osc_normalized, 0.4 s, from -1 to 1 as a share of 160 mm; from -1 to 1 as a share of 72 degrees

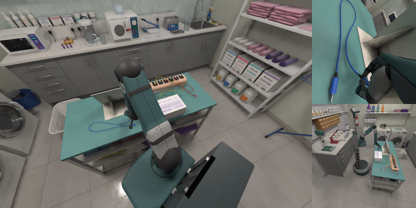R 498 -90 30, 8 -33 -94, 97 23 0, 1, tips 18 34 106, 19 56 108, 6 45 64. Base. Head -44 50. Camera -4 120 815, 46 -44 -77, -69 -72 0

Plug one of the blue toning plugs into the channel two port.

[-0.047, -0.103, 0.129, 0.046, 0.019, -0.080, 1.00, -0.002, 0.016, -0.004, 0.005, -0.016, -0.003, 0.000, -0.004, -0.001, 0.000, 0.000, 0.000, 0.000, 0.000]
